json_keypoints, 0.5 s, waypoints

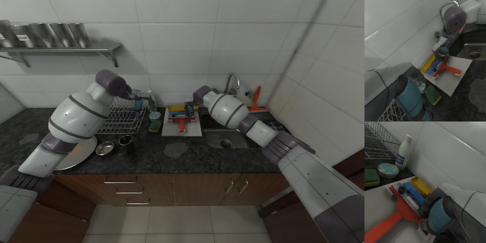R 890 -55 74, 0 0 -100, 94 34 0, 20, tips 22 39 153, 33 78 154, 9 81 154. L 729 207 217, 0 0 -100, -91 42 0, 87, tips 22 -5 153, 30 -111 155, 6 -112 154. Base. Head 0 42. Camera 180 0 644, 74 0 -67, 0 -100 0
{"right": {"points": [890.7, -55.1, 194.5, 871.5, -62.1, 74.6, 909.2, -48.3, 74.4], "thumb": [22.2, 39.0, 152.7], "index": [33.5, 77.9, 154.0], "middle": [9.1, 81.2, 153.8]}, "left": {"points": [728.7, 206.8, 336.9, 680.0, 229.0, 217.0, 777.1, 184.5, 216.9], "thumb": [21.5, -4.6, 153.4], "index": [29.6, -111.5, 154.9], "middle": [6.0, -112.0, 154.4]}, "base": [0.0, 0.0, 0.000], "head": [-0.002, 0.735]}

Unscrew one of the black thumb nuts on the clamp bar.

{"right": {"points": [890.8, -54.3, 194.1, 867.8, -46.6, 74.4, 910.8, -61.4, 73.8], "thumb": [22.0, 36.9, 152.5], "index": [33.5, 81.5, 154.0], "middle": [8.8, 83.7, 153.8]}, "left": {"points": [728.7, 206.7, 337.0, 679.9, 229.0, 217.1, 777.2, 184.4, 217.0], "thumb": [22.2, -3.7, 153.4], "index": [29.5, -111.2, 154.9], "middle": [6.0, -111.3, 154.4]}}
